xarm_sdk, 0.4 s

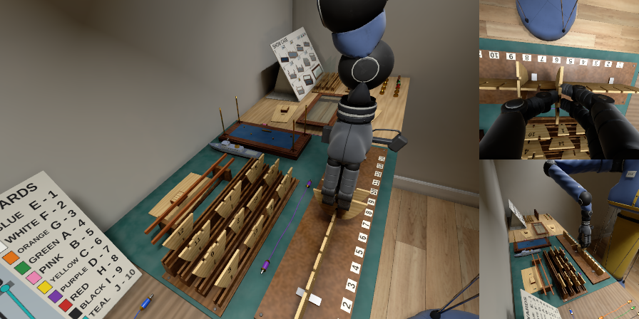R 535 -54 121, 2 11 -99, 19 97 12, 0, tips 0 -11 176, 15 10 178, -15 9 178. Base. Camera 571 337 509, 34 -73 -59, -93 -34 -12
arm.set_servo_cartesian([535.4, -54.2, 121.1, 173.3, -0.1, 169.0])
arm.set_gripper_position(0)
arm.move_thumb(0.0, -11.5, 175.6)
arm.move_index(15.2, 9.9, 177.6)
arm.move_middle(-15.2, 9.3, 177.8)
base.move(0.0, 0.0, 0.0)

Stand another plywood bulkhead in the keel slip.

arm.set_servo_cartesian([536.4, -54.3, 114.1, 173.2, 0.2, 169.0])
arm.move_thumb(0.0, 12.6, 162.5)
arm.move_index(15.2, -9.2, 169.0)
arm.move_middle(-15.2, -9.9, 168.5)
base.move(0.0, -0.1, 0.0)
